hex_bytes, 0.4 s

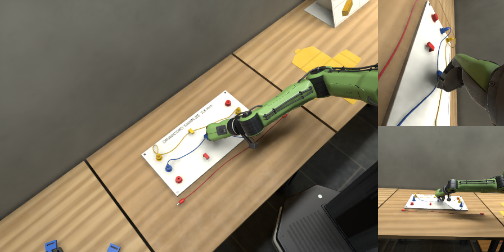R 31 1067 588, -14 84 53, -97 0 -25, 0, tips 14 41 124, 17 51 125, 6 45 63, -10 43 56. Base. Camera 1104, -6 86 50, 100 6 0

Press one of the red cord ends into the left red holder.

7EB7D46608B7846918FFF800800800800800800800800800800800800800800800
